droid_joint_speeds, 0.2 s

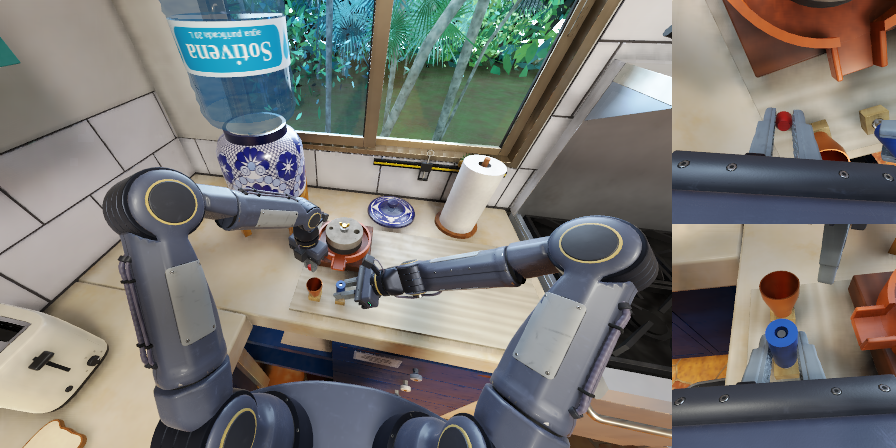R joints 14 46 27 119 55 19 -135, 403 39 71, 7 82 -57, 100 -8 0, 24. L joints -4 38 11 99 -33 53 6, 476 139 75, 0 0 -100, -48 -88 0, 17. Torso joints 578. Base. Camera 54 9 694, 70 8 -71, 12 -99 0

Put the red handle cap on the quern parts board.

[0.01, -0.02, 0.01, 0.02, 0.00, 0.00, 0.01, 1.00, 0.01, 0.22, -0.11, 0.07, -0.11, -0.29, 0.10, 1.00, 0.000, 0.000, 0.000, 0.00]
